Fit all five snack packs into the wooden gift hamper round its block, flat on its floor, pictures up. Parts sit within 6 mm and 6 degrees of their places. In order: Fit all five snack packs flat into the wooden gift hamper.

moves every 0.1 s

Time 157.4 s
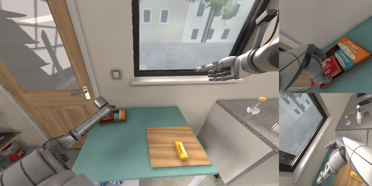C531 R576534347447544573585534541104t509490633i525612635m507613635r489613631e641546258 L435654405496600495517496401054t513486634i525416635m507416635r489453560e399622306

Lt499487499
Lt499486499
Lt499486499
Lt499485499
L502498499t499486499
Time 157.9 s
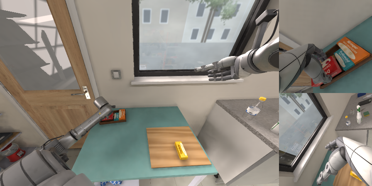C531 R575534347447544573585534541104t509490633i525612635m507613635r489613631e641546258 L435654405496600495517496401053t513486634i526417635m507416635r489453560e399623306

Lt499487499
Lt499487499
Lt499487499
Lt499486498
L500499499500499502500t499486498
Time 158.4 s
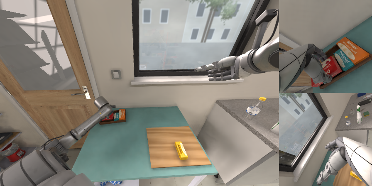C531 R575534347447544573585534541104t509490633i525612635m507613635r489613631e641546258 L435654405496600495517496401054t512486634i526417635m507416635r489453560e399623306

L501500500500499504500t499486498
L502502501500499505500t499487499
L501505500t499487499
L501506499t499487499
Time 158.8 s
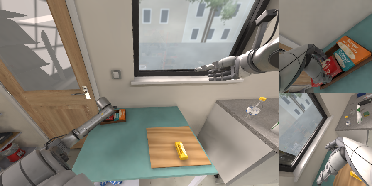C531 R575534347447544573585534541104t509490633i525612635m507613635r489613631e641546258 L435656406490599495518497402054t513486634i526417635m507416635r489453560e401623308

L503506499t499486499
L503505499t499486499
L502503499t499486498
L500502500t499487498
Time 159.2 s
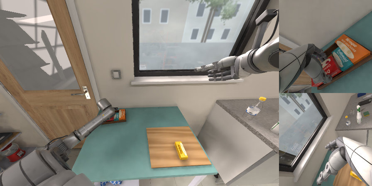C531 R575534347447544573585534541104t509490633i525612635m507613635r489613631e641546258 L436659406490599495518497402054t513486634i526417635m507416635r489453560e402624307

L499500502t499487499
L500500502501500500500t499487499
L501503499503500500500t499486499
L500506498504500501500t499483498
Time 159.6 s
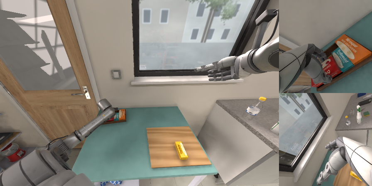C531 R575533347447544573585534541104t509490633i525612635m507613635r489613631e641546258 L436660407490599497518498402054t512487634i526418635m507417635r489453560e402625307

L499507498503500501500t499482498
L500507498502500500500t499491499i500502500m500503499
L500506498t500501500i500501500m500501500
L500504498i500499500m500499500
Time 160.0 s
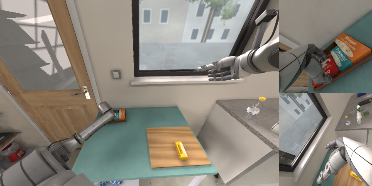C531 R575534347447544573585534541104t509490633i525612635m507613635r489613631e641546258 L436663406490600500518501402055t512488634i526417635m507417635r489453560e402626305

Lt500501500
Li500498500m500499500
L500502499t500501500i500498500m500499500
Lt500502500i500496500m500497500
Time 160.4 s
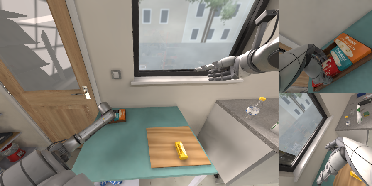C531 R575534347447544573585534541104t509490633i525612635m507613635r489613631e641546259 L436663407490600500518502402057t512490634i526417635m507416635r489453560e402627305

L500501499t500503500i500494501m500496500
L500499498t499503500i500488501m500493500r500502504
L500494498t500501500i500486501r500501505
L500486498t500499500i500489500r500501506
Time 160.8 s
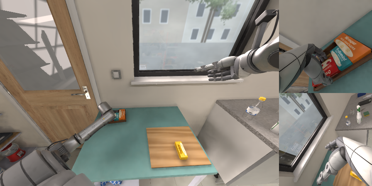C531 R575534347447544573585534541104t509490633i525612635m507613635r489613631e641546258 L436662406490600500518502402069t511493634i525407636m507409635r489455564e402626305

L507478495501500500500t501496500i500501500m499501500r500502508
L519473488503502499500t500497500i500503500r500502506e499497503
L529476482506504498500t500492500i500506500m500505500r500501501e500502496
L534484479509507498500t500499500i500501500m501500500r500500501
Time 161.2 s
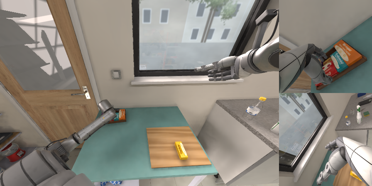C531 R575534347447544573585534541104t509490633i525612635m507613635r489613631e641546258 L441654403491600504516505401066t512490634i525406635m506410635r489456571e401626304

L536492479511510497500m500499500
L536496480512512497500t500502500i500501500
L536498479512513497500i500502500
L537500479512514498500
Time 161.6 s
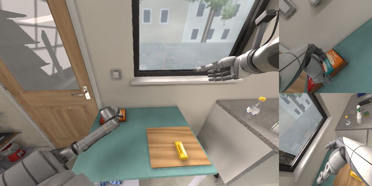C531 R575534347447544573585534541104t509490633i525612635m507613635r489613631e641546258 L458651395497597523500523403063t512489634i525409635m507410635r489456571e402632295

L539500478512515500500e501509483
L540499476511516501500e502507487
L542499475509517501500e504507490
L544500475507517502500e506507495
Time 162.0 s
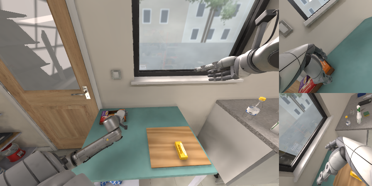C531 R575534347447544573585534541104t509490633i525612635m507613635r489613631e641546259 L475650386503592538478538410063t512489634i525409635m507410635r489456571e403635289

L546500474506517504500e507505500
L546501473505518505500e507502506
L546500474503518505500
L547500475501518506500
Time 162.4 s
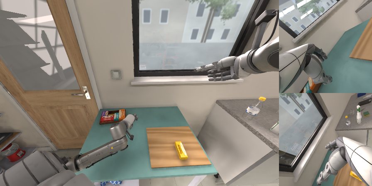C531 R575534347447544573585534541104t509490633i525612635m507613635r489613631e641546259 L495650376506590544453542422063t512489634i525409635m507410635r489456571e406637291

L548499476499518506500
L548499476498518507500
L547498476497518507500e520493536
L545497478495517507500
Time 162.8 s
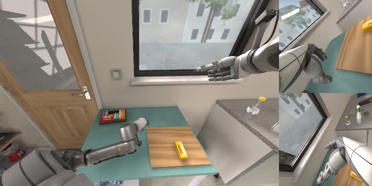C531 R575534347447544573585534541104t509490633i525612635m507613635r489613631e641546259 L516650366508591541431534436063t512489634i525409635m507410635r489456571e414636303

L544497479493517507500
L543498478493517507500
L542498478492516506500
L542498479491516506500
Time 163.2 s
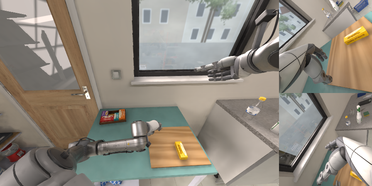C531 R575534347447544573585534541104t509490633i525612635m507613635r489613631e641546258 L532650358507595532416522450063t512489634i525409635m507410635r489456571e426633317

L541499480491516506500
L540499481491516505500
L541499482490516504500
L541499483490516504500
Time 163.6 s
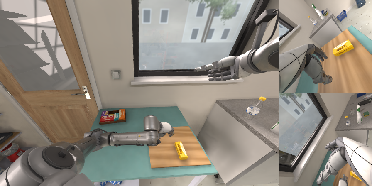C531 R575534347447544573585534541104t509490633i525612635m507613635r489613631e641546258 L549650349504598518405509469063t512489634i525409635m507410635r489456571e442628329

L541500482490515504500
L541502480490514503500
L538504481492511502500
L532506484495507501500
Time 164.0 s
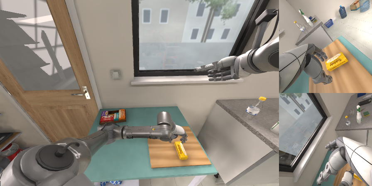C531 R575534347447544573585534541104t509490633i525612635m507613635r489613631e640546258 L568652340500600502400500491063t512489634i525409635m507410635r489456571e458623335

L523508488
L513509492499501500500
L505507496
hold
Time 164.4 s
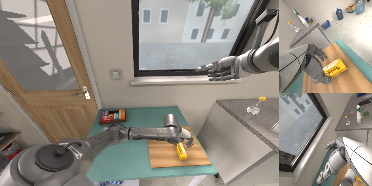C531 R575533347447543573585534541104t509490633i525612635m507613635r489613631e640546258 L575655337499600500400499494063t512489634i525409635m507410635r489456571e465624334

L499500499
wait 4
L499499500
hold
hold
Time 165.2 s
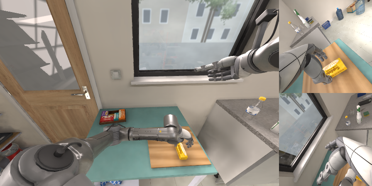C531 R575534347447544573585534541104t509490633i525612635m507613635r489613631e640546258 L575656337499600500400499494063t512489634i525409635m507410635r489456571e465624333

hold
L499504499500501499500
L498509498
L498511497
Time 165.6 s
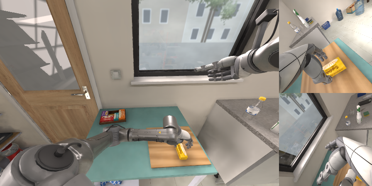C531 R575534347447544573585534541104t509490633i525612635m507613635r489613631e640546258 L575658336500600500400500494063t512489634i525409635m507410635r489456571e464625333

L499511498t500499500i500501500m500502500
L499511498t501496500i500505500m500505500
L499509498t501492500i500508500m500508500
L499506498t502490500i500510500m500510500
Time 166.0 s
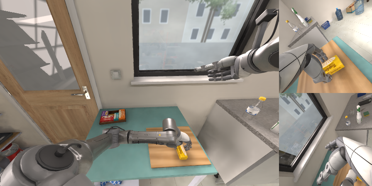C531 R575534347447544573585534541104t509490633i525612635m507613635r489613631e640546258 L575663336500600500400500495051t513483634i525416636m507416635r489456571e463627331

L499504499t502490500m500506500
Lt500496500i500502500m500502500r500500499
Lt500491498i500505499m500505499r500500497
L500499499t501485497i499508499m500508498
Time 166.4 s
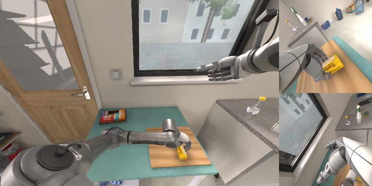C531 R575534347447543573585534541104t509490633i525612635m507613635r489613631e641546258 L575664336500600500400500495040t514477634i526421635m507421635r489456569e463627331

Lt501485497i499509499r500500497
L500498499t501484497i499510499m500509498r500500497
Lt501483496i499510498m500509498r500500497
L499494499t501483496r500500497
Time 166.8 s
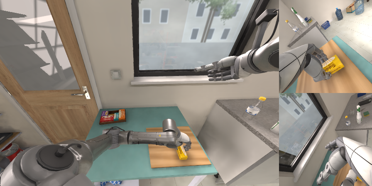C531 R575534347447544573585534541104t509490633i525612635m507613635r489613631e640546258 L575664336500600500400500495038t514477634i525422636m507422635r489456566e463627330

L499490499t501483496r500499497
L500484500t501484497i500508499r500499497
L500480500t501484497r500499497
L500479499t501484497i499508498
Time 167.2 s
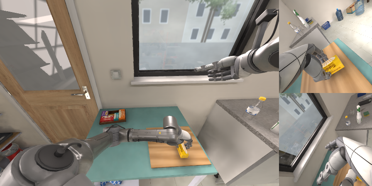C531 R575534347447543573585534541104t509490633i525612635m507613635r489613631e640546258 L575657336500600500400500495038t514477634i526422636m507422635r489455562e464625332

L499482499t501485497m499507498r500499498
L499488500t501487497i499507498
Lt501487498i499506499r500499499
Lt501486497i500507499
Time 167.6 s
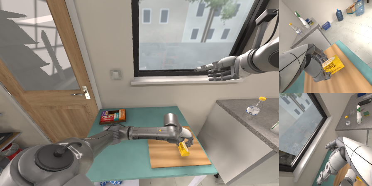C531 R575534347447543573585534541104t509490633i525612635m507613635r489613631e640546258 L575653336500600500400500494039t514477634i525422635m506422635r489454560e465624334

Lt501484497m500507498
L498499500t501484497
L492496504t501484497
L484493510500499499500t501485497
